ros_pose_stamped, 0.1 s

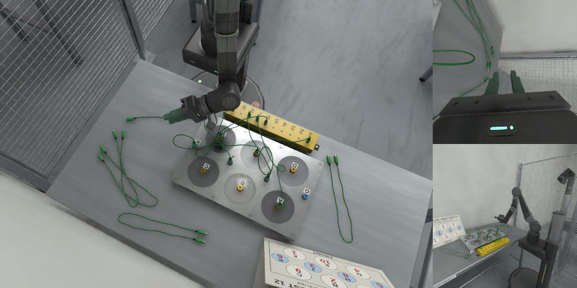R 535 48 206, 57 -74 -36, 20 -30 93, 25. Base. Camera 909 418 1195, -34 -17 -93, -44 90 0
pose: {position: {x: 0.5348, y: 0.0479, z: 0.2057}, orientation: {x: 0.782, y: 0.257, z: 0.190, w: 0.535}}
gripper: {position: 0.0254}
base: {forward: 0.0000, left: 0.0000, turn_left: 0.000}

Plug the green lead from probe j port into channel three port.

pose: {position: {x: 0.5307, y: 0.0160, z: 0.2027}, orientation: {x: 0.739, y: 0.370, z: 0.136, w: 0.546}}
base: {forward: -0.0001, left: 0.0000, turn_left: 0.000}
